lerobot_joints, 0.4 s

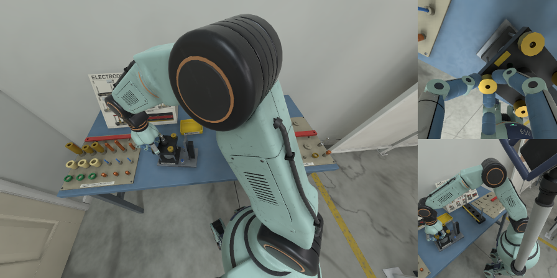R joints -32 23 96 -5 54 140, 424 268 1008, 0 0 -100, -27 -96 0, 18, tips 0 -17 146, 19 5 146, -10 9 145. Torso joints 280. Base. Head -24 54. Camera 40 181 1520, 53 -24 -81, -41 -91 0
{"j1.pos": -32.1, "j2.pos": 23.5, "j3.pos": 96.0, "j4.pos": -5.1, "j5.pos": 54.3, "j6.pos": 140.3, "grip.pos": 12, "thumb_x.pos": 0.0, "thumb_y.pos": -17.5, "thumb_z.pos": 146.0, "index_x.pos": 18.7, "index_y.pos": 4.7, "index_z.pos": 146.3, "middle_x.pos": -10.3, "middle_y.pos": 9.1, "middle_z.pos": 144.9, "t1.pos": 280.0, "forward.pos": 0.0, "left.pos": 0.0, "turn_left.pos": 0.0, "pan.pos": -24.0, "tilt.pos": 54.3}

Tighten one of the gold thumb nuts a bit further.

{"j1.pos": -32.0, "j2.pos": 24.1, "j3.pos": 94.8, "j4.pos": -5.0, "j5.pos": 55.1, "j6.pos": 140.7, "grip.pos": 13, "thumb_x.pos": 0.0, "thumb_y.pos": -19.8, "thumb_z.pos": 146.2, "index_x.pos": 20.8, "index_y.pos": 5.7, "index_z.pos": 146.4, "middle_x.pos": -11.6, "middle_y.pos": 10.4, "middle_z.pos": 145.3, "t1.pos": 280.0, "forward.pos": 0.0, "left.pos": -0.1, "turn_left.pos": 0.0, "pan.pos": -24.0, "tilt.pos": 54.3}
